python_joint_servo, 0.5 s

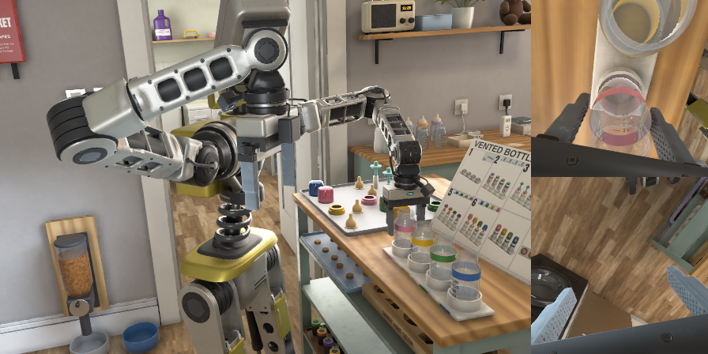R joints -3 112 34 112 -57 108 -145, 304 -353 367, 0 0 -100, 0 100 0, 110. L joints 99 58 -116 118 -94 72 6, 376 237 79, 0 0 -100, -81 -59 0, 70. Torso joints 485. Base. Camera 647 -977 598, -47 83 -28, 88 48 -6
right.servo_j([-0.051, 1.948, 0.599, 1.963, -0.988, 1.880, -2.531])
right.gripper.move(0.110)
left.servo_j([1.735, 1.007, -2.023, 2.067, -1.642, 1.256, 0.113])
left.gripper.move(0.070)
torso.move(0.485)
base.move(0.000, 0.000, 0.000)

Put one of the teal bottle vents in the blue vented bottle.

right.servo_j([-0.051, 1.951, 0.600, 1.964, -0.987, 1.879, -2.529])
left.servo_j([1.925, 1.096, -1.945, 2.106, -1.460, 1.442, 0.034])
